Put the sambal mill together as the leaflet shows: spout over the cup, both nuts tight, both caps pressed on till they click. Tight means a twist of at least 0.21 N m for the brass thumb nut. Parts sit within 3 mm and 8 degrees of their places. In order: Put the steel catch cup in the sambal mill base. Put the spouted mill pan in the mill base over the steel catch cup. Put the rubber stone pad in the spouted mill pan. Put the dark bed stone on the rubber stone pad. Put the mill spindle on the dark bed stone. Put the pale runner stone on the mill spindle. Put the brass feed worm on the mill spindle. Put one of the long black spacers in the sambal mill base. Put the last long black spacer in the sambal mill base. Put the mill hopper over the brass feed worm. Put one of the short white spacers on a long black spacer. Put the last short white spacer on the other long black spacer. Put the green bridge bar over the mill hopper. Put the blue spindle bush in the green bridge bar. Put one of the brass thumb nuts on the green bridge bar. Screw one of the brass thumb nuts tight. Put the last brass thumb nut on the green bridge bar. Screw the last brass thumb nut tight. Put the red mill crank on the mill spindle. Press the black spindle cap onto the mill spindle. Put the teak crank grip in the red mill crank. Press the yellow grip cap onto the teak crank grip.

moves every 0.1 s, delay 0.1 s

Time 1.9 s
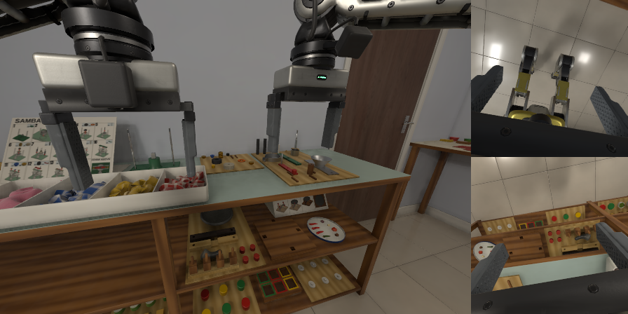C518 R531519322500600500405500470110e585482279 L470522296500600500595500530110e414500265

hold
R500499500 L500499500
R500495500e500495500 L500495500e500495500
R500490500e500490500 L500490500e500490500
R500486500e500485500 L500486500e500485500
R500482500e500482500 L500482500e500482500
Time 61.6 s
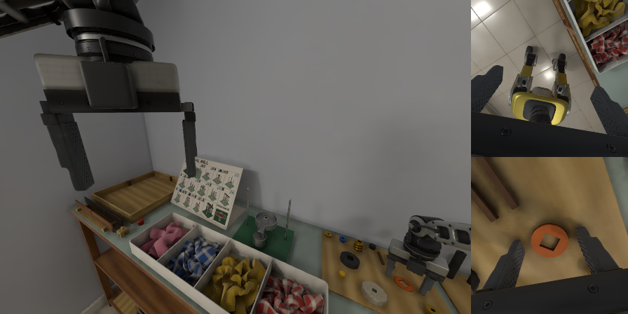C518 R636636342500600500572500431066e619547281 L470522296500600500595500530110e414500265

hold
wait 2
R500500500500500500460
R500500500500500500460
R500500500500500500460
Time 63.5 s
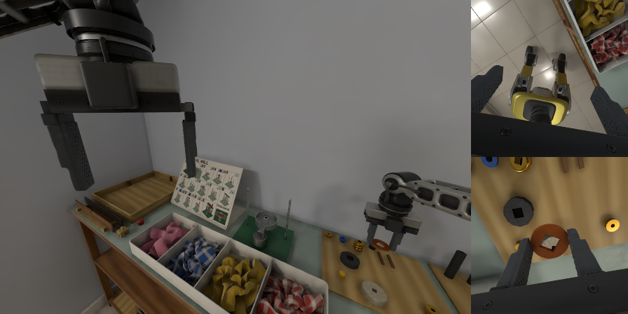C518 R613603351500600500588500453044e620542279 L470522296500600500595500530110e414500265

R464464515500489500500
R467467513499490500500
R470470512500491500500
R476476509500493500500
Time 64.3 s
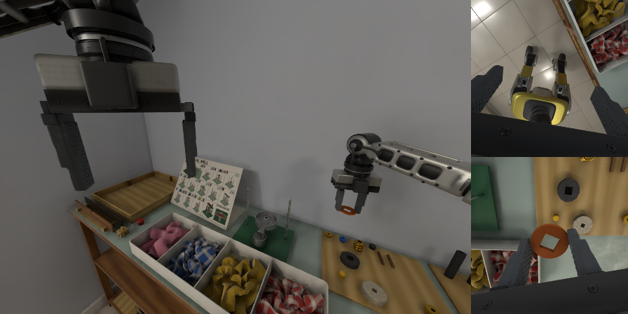C518 R590579360500600500597500476044e612536292 L470522296500600500595500530110e414500265

hold
B500500503
B501500513
B502500528
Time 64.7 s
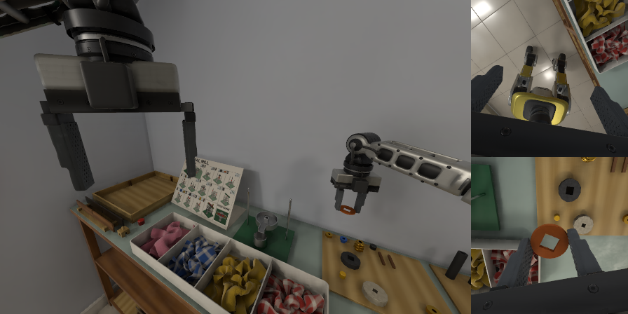C518 R589579360500600500597500476044e612536292 L470522296500600500595500531110e414500265

R498500501 B503500544
L498500500 B504500556
R498500501500499500500 B504500564
B504500567
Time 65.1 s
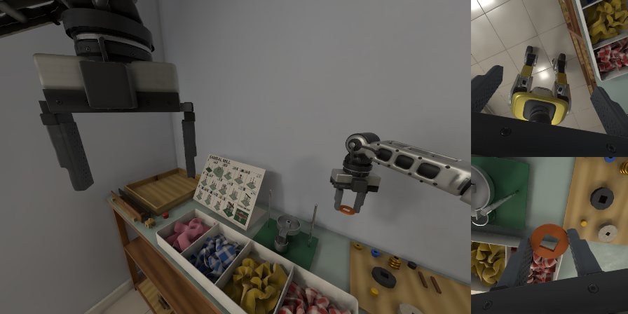C518 R589579360500600500597500476044e613536289 L470522296500600500595500531110e415500267

B504501565
B504501558
B503500547
R501500499 B502500533
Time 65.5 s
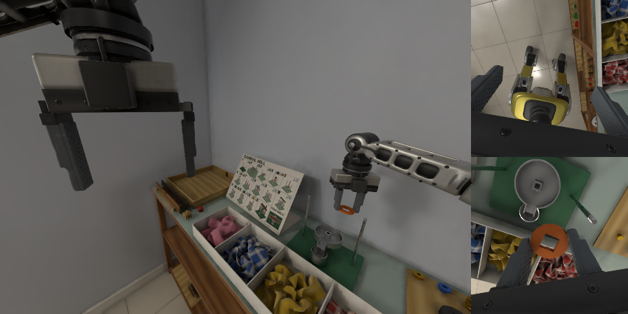C518 R589579360500600500597500477044e613536290 L470522296500600500595500530110e415500266

R502500499 B501500517
R502500499 L502500500
hold
hold
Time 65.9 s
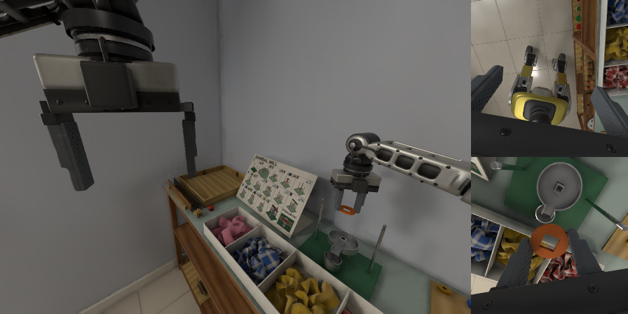C518 R589579360500600500597500477044e612536292 L470522296500600500595500530110e414500265

R500500500500501500500
L499500500
hold
hold
R504511501
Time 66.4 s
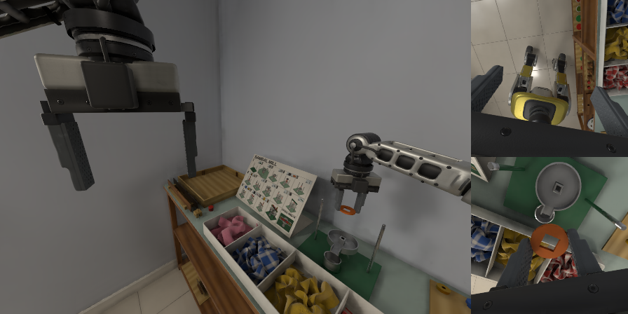C518 R589579360500600500597500476044e612536292 L470522296500600500595500531110e414500265

R508523502
R512534503
R514538504
R513534503
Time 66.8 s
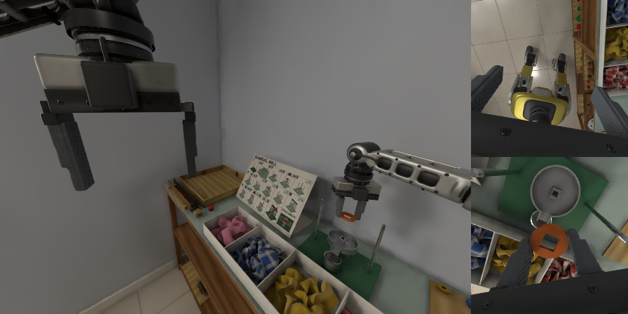C518 R593588361500600500597500476044e612538292 L470522296500600500595500530110e414500265

R510527502
R507520502
R504514502
R502507501
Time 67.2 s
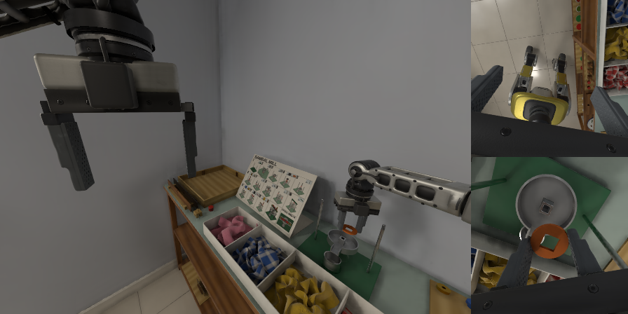C518 R597601362500600500597500476044e612541292 L470522296500600500595500530110e414500265

hold
hold
hold
R500500500
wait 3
R500508507499499497500
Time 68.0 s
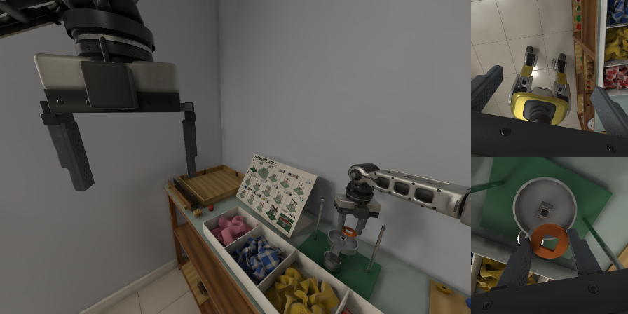C518 R598603362500600500597500476044e612542292 L470522296500600500595500531110e414500265

R500516514499499493500
R500519513499499492500
R500517508499500493500
R501514505500500495500
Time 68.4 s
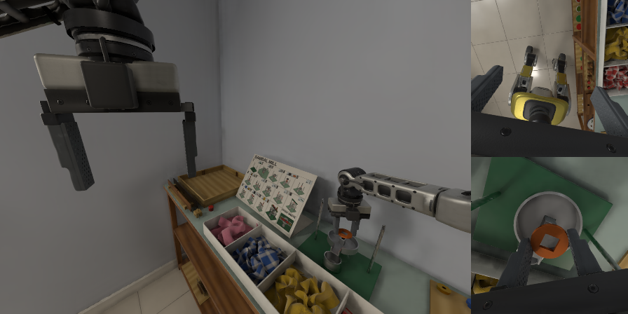C518 R598610367509600498597491478044e608543297 L470522296500600500595500531110e414500265

R501511502500500496500
R500508501
R499505500
R500504500
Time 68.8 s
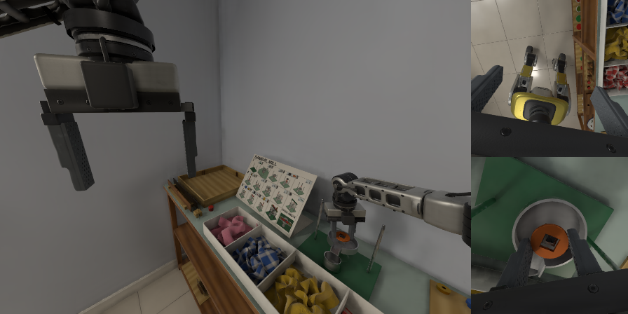C518 R598614368514599498596486477044e605545300 L470522296500600500595500530110e414500265

hold
R502501500
R503501499
R504501499
